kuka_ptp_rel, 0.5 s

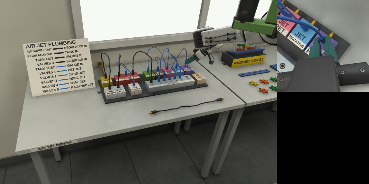R joints 30 64 89 60 -24 -83 -100, 731 -504 89, 68 1 -73, 1 -100 0, 12. Torso joints 544. Base. Camera 419 825 755, 37 -73 -57, -88 -47 2

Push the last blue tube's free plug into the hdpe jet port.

PTP_REL {A1 0.88, A2 -1.06, A3 -0.29, A4 -2.08, A5 0.87, A6 1.45, A7 -0.08}
GRIP(0.4)
